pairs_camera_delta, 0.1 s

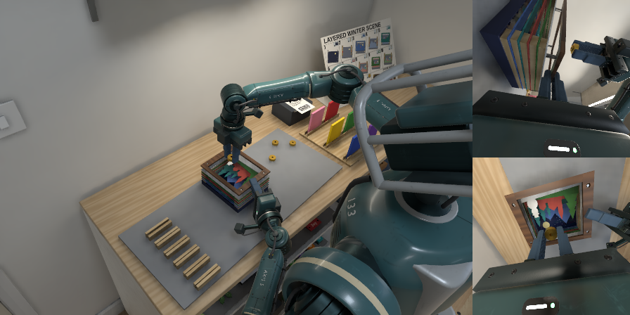R -14 -4 1083, -3 73 69, 71 50 -50, 23. L 51 79 1078, -28 -67 69, 3 -72 -69, 5. Base. Camera 1694, 3 -72 -69

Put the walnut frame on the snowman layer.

R: position x=+0 y=+0 z=+0 grip=-23 | L: position x=+0 y=+0 z=+0 rotation rx=+0.0 ry=+0.0 rz=+0.0 grip=+14
